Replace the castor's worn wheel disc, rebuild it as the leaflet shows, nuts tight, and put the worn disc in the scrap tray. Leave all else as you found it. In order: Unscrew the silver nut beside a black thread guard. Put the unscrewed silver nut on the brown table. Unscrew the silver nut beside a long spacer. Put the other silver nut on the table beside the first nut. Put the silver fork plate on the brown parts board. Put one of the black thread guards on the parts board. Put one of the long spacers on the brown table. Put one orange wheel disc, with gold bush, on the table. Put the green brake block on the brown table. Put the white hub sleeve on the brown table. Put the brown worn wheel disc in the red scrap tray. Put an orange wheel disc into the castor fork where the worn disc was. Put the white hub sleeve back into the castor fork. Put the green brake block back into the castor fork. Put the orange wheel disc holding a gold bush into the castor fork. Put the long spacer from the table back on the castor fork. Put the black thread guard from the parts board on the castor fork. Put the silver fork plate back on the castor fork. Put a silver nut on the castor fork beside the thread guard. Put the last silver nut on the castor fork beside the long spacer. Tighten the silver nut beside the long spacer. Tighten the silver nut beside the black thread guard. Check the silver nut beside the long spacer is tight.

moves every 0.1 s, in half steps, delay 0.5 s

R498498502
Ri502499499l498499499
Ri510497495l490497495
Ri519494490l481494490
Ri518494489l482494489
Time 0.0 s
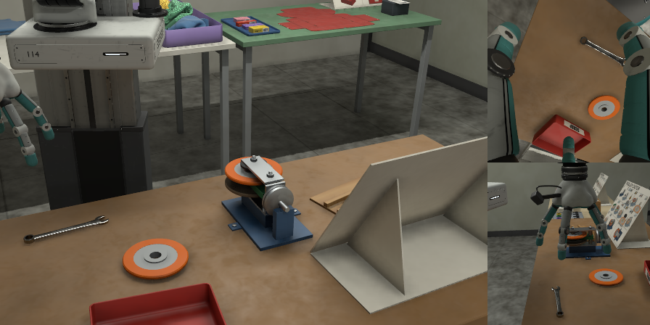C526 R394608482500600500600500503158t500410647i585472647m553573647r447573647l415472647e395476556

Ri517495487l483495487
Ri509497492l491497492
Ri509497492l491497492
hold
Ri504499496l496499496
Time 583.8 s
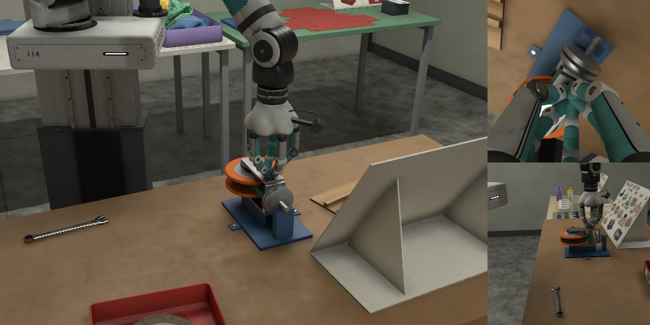C526 R515635512500600499400500505003t500490645i507495644m507505644r499510645l490505645e454502554

R497508504r501493497l508496497
R497504504t500500499i499503499m496500499r499496498l504495498
R498500502t500494500i507500500m501507500r494503500l496493500
R498496502t500489501i513498501m505512501r490508501l490491501
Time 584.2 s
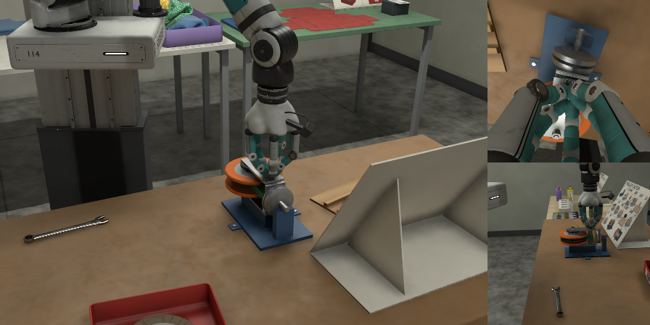C526 R515635512500600499404500527003t500490645i507495644m508505645r498510645l490504645e454502554

R498492500t500489502i513497502m506512502r490509502l488493502
R498488500500498500500i509498502l491495502
R498486502500492500500
R497486504500486500500l499499500
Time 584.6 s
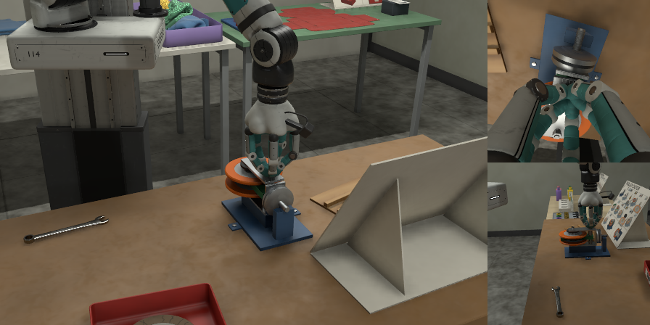C526 R515635512500600499404500528005t500488645i509496644m508507645r497510645l490501645e454502554

R497488506500476500500
R497490504500466500500
R498492502500456500500
R498496502500446500500
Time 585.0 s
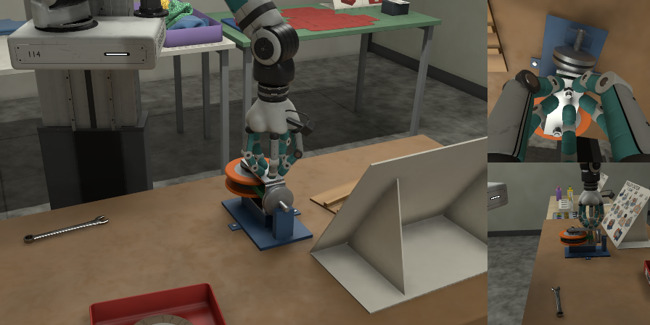C526 R516633512500600499403500525029t500477647i521493646m513518647r487518646l478493647e453501555

R500496502500426500500
R500498502500408500500
R498498502500400500500
R496498501500398500500
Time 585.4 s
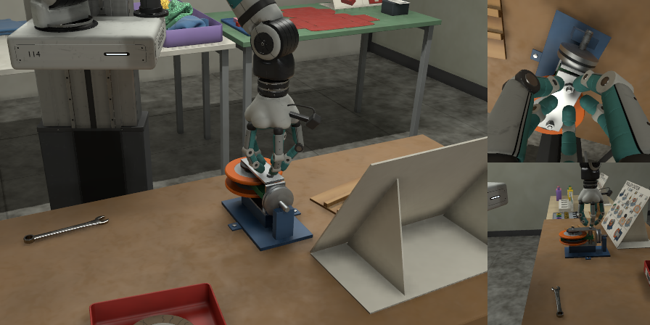C526 R515631512500600500400500501029t500477647i521493646m513518647r487519647l479493646e453500555

R496498501500396500500
R498498502500396500500
R497498504500396500500
R499498504500396500500
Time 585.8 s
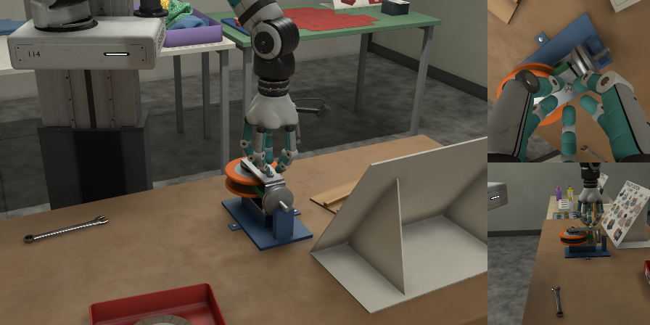C526 R516631512500600499419499442029t500477647i521493646m513518647r487519647l479493646e453500555

R498498502500396500500
R498498502500398500500
R498498502500398500500
R498496502500396500500
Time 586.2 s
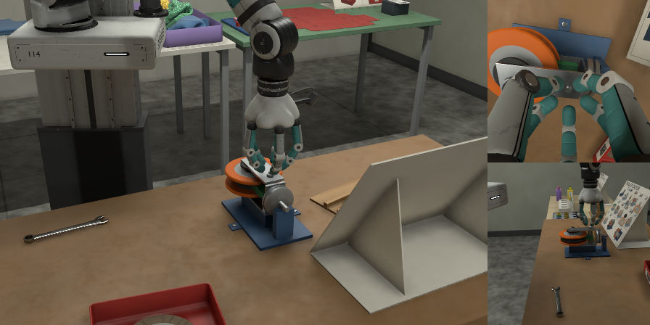C526 R515631512500600499482499402029t500477647i521493646m513518647r487519647l479493646e453499555

R498496502500396500500
R498496502500396500500
R498498502498396500500
R498500502498398500500
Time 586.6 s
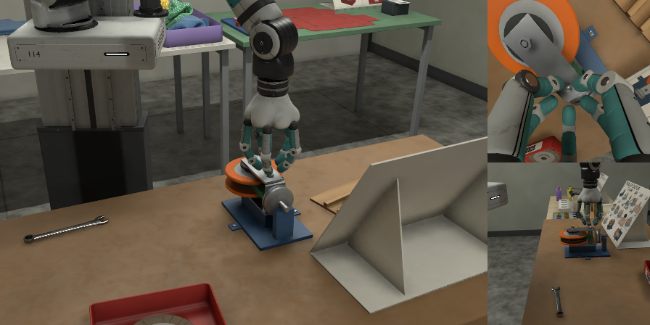C526 R515631512500600500556500417029t500477647i521493646m513518647r487519647l479493646e453500555

R498498502500398500500
R498498502500396502500
R498498502500396500500
R497498504500396500500
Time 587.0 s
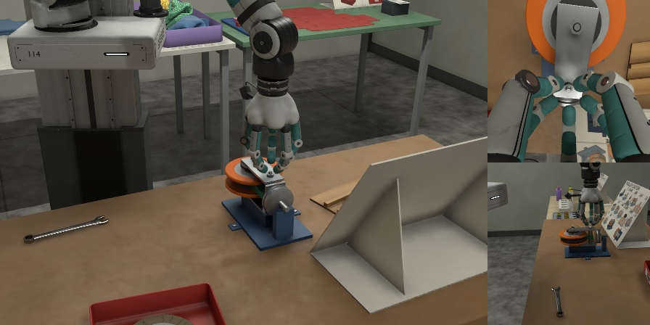C526 R515631512501600500598499480029t500477647i521493646m513518647r487519647l479493646e452499555

R495498503498396500500
R497498504498396500500
R498498502500400500500
R498498502500416500500
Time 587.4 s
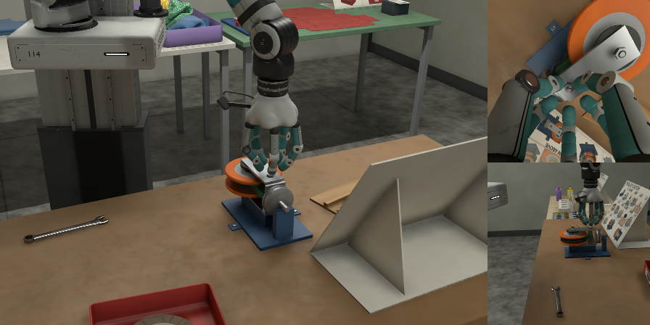C526 R515631512500600500585500553029t500477647i521493646m513518647r487519647l479493646e453500555

R498498502500436500500
R498496502500464500500
hold
hold
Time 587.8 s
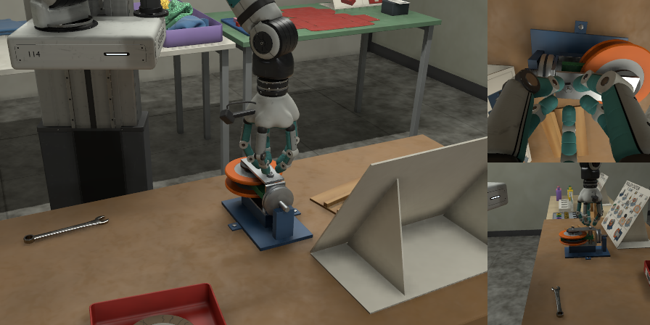C526 R515631512500600500524500597029t500477647i521493646m513518647r487519647l479493646e453500555

hold
R495498505500494500500
R492496511500486500500
R489494519498476500500
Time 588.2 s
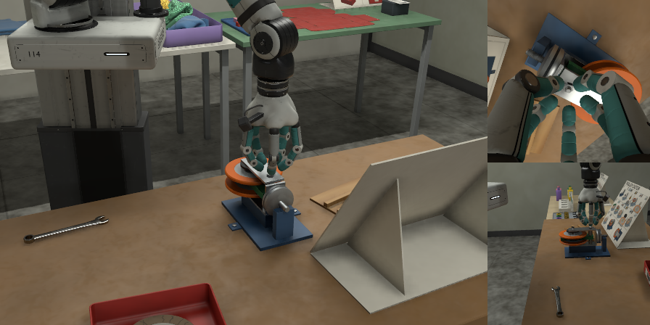C526 R515631512500600500494500600029t500477647i521493646m513518647r487519647l479493646e452500555

R486494526498468500500
R484494538500464500500
R481494546500464500500
R477498547500464500500
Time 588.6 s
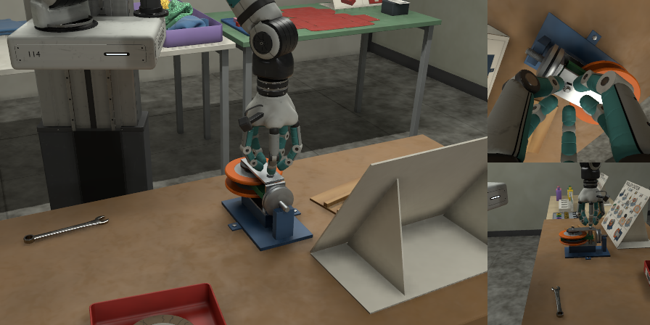C526 R515631513500600500489500599029t500477647i521493646m513518647r487519647l479493646e452499556

R477502547500464500500
R480506540500464500500
R483508532500466500500
R487506520502474500500
